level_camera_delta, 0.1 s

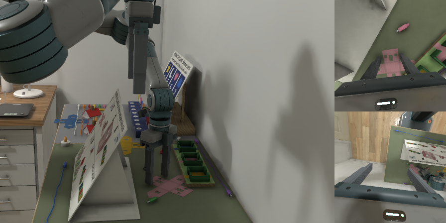R -58 196 860, 0 100 0, -16 0 99, 128. L -4 593 1209, 0 100 0, 61 0 79, 70. Base. Camera 1412, 1 29 96, 100 -5 0

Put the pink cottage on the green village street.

R500500500 L504503499500501500500 B500500500
